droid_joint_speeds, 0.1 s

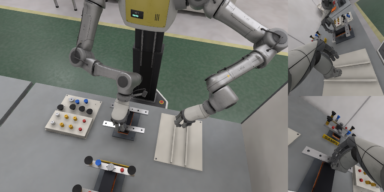R joints 39 17 -61 100 6 -93 79, 605 1 103, 0 1 -100, 99 -14 -1, 20, tips 15 32 134, 26 69 135, 6 67 135, -11 47 61. L joints 35 73 -53 116 87 -44 -27, 540 295 134, 0 0 -100, -37 93 0, 40, tips 14 -23 134, 26 -79 135, 7 -79 135, -11 -43 71. Torso joints 890. Base. Camera 968 138 860, -59 -8 -80, -20 98 5

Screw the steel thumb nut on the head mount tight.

[0.03, -0.73, 0.36, -0.77, -0.40, -1.05, 1.24, 0.95, 0.000, 0.000, 0.000, 0.000, 0.000, 0.000, 0.000, 0.000, 0.000, 0.000, 0.000, 0.000, 0.01, 0.00, 0.00, 0.00, 0.00, -0.01, 0.01, 0.62, 0.000, 0.000, 0.000, 0.000, 0.000, 0.000, 0.000, 0.000, 0.000, 0.000, 0.000, 0.000, -0.006, 0.000, 0.000, 0.00]
